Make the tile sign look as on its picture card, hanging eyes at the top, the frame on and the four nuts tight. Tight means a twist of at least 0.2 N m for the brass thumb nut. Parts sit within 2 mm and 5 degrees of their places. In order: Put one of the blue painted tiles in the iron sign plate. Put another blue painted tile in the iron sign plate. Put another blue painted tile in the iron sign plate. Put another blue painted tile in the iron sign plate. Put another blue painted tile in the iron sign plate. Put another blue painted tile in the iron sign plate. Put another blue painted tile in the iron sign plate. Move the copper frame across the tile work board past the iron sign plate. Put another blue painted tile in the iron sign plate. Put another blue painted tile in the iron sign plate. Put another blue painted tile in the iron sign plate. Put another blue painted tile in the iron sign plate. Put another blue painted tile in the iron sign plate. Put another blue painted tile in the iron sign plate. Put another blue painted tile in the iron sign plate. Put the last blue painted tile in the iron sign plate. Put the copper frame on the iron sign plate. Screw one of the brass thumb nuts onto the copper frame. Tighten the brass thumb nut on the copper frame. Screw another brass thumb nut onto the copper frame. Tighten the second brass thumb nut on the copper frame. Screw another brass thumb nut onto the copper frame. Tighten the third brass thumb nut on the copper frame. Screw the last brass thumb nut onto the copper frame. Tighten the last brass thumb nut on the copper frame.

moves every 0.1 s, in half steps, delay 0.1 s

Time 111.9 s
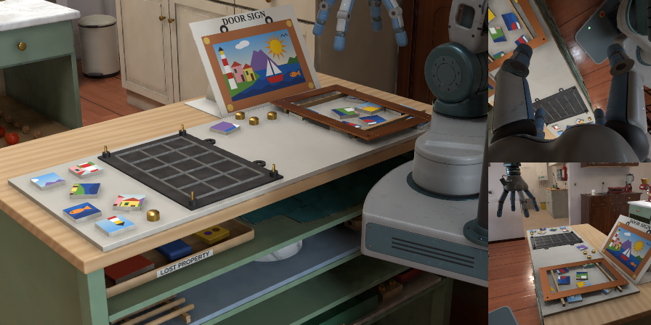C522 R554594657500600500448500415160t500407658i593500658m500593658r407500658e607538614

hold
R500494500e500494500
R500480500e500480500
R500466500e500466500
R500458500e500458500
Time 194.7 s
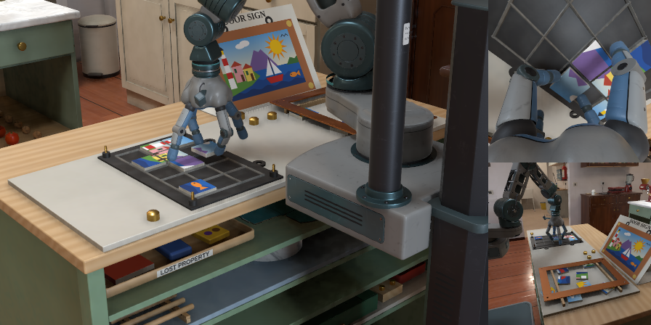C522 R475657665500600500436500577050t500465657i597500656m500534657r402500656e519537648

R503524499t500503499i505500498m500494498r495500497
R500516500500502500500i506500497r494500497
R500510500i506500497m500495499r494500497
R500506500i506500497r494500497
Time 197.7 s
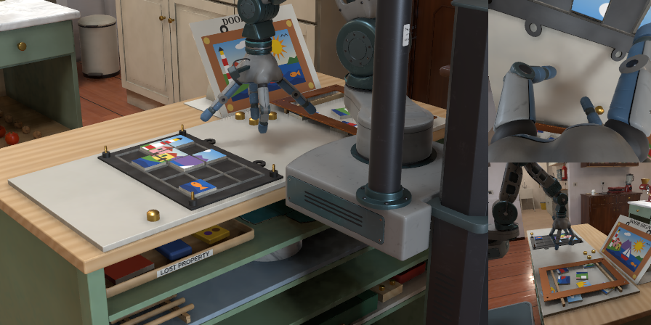C522 R506651691499600500487500599071t500455657i624500638m500545657r376500638e541534656

R601500585501554498500
R600500582501552498500
R601498585500552500500
R599498584502552501500
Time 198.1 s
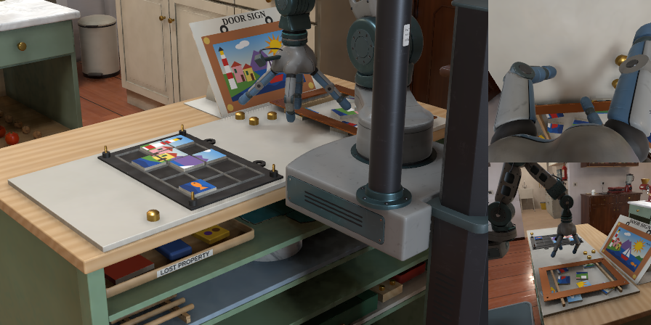C522 R527651708500600499526501597071t500455657i624500638m500545657r376500638e551535663

R601500585503554499500
R598502582501552498500
R593502579500550500500e546524545
R584500569500544500500e543524537
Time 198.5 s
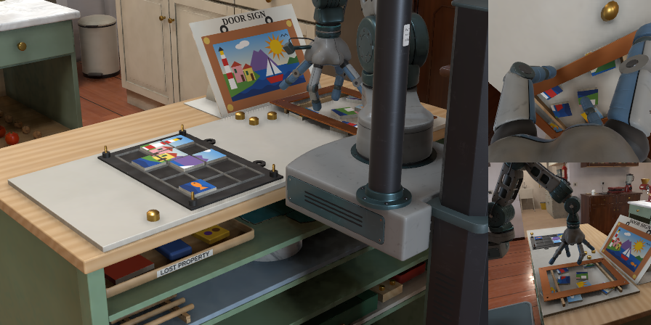C522 R548651726500600499560501580071t500455657i624500638m500545657r376500638e560538672

R570500557503536499500e533520531
R548506541503526499500
R530516527503516499500
R518518514500508500500
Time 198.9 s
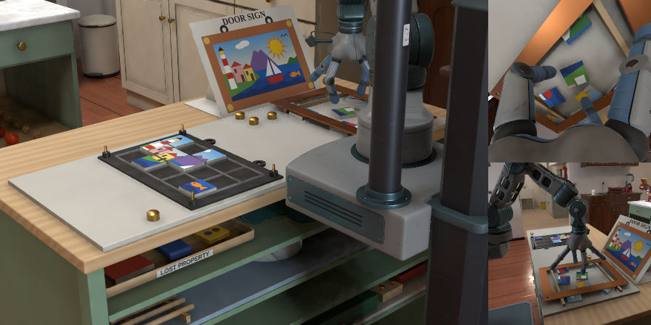C522 R561652736500600500577501563071t500455657i624500638m500545657r376500638e567543679

R506510507
hold
R500500500503500499500
hold
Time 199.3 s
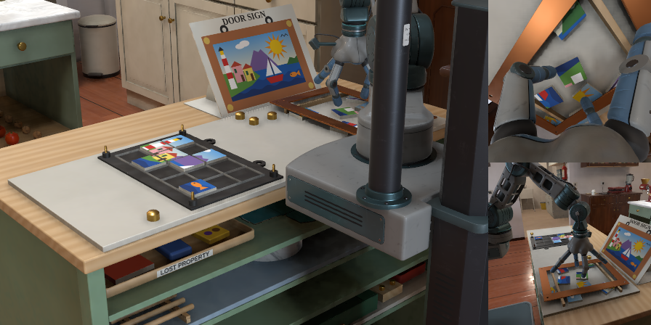C522 R563654738500600500579500562071t500455657i624500638m500545657r376500638e568544681

R498500499500500500500
hold
hold
R501504498t500494500m500506500
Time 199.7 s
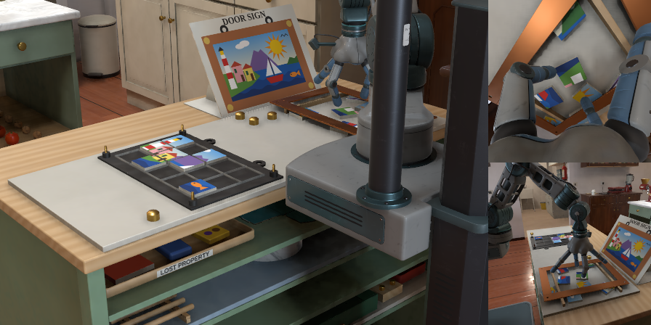C522 R562654738500600500579500562071t500455657i624500638m500545657r376500638e568544681

R502512496t500482500m500518500
R501522498t500476500m500524500
R501528498t500482500
R498524499
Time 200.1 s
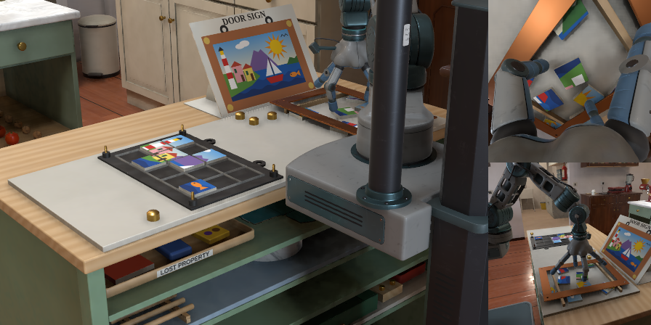C522 R563657737500600500579500562108t500435658i624500638m500563658r376500638e568545682

R498516499
R500508500
hold
hold
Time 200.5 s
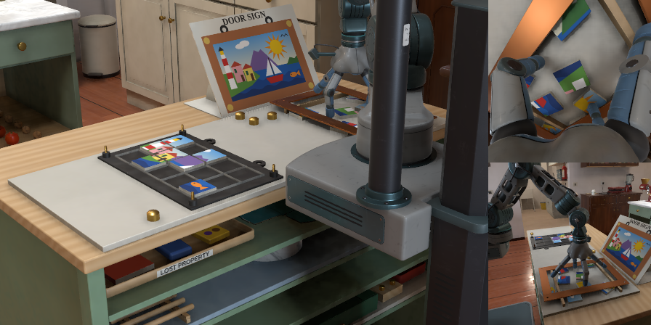C522 R562660737500600500579500562120t500431658i624500638m500569658r376500638e567547684

hold
Rt500494500m500506500
Rt500483500m500518500
Rt500480501m500520501
Rt500485500m500518500
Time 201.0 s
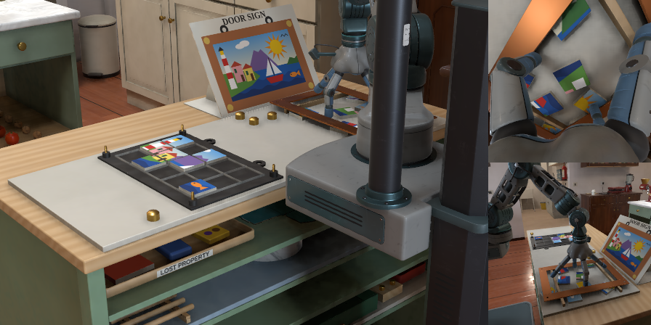C522 R563660737500600500579500562134t500423659i624500638m500576659r376500638e567547684

Rt500484498m500521497
R498506499499500502500t500479494m500525493
Rt500476492m500529490
Rt500473490m500532488
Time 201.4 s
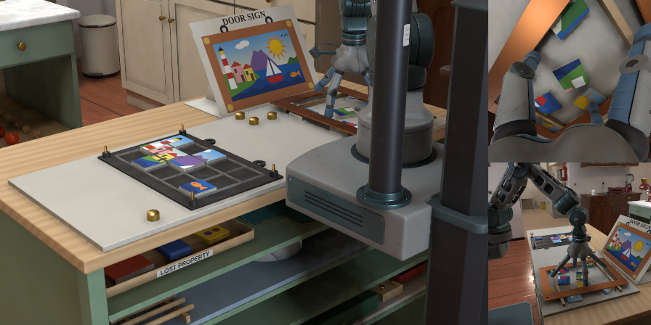C522 R563659738500600501579500561134t500421663i624500638m500574664r376500638e568546683

Rt500471488m500536486
Rt500470486m500541483
R495508496t500468483m500544479
Rt500466482m500548476
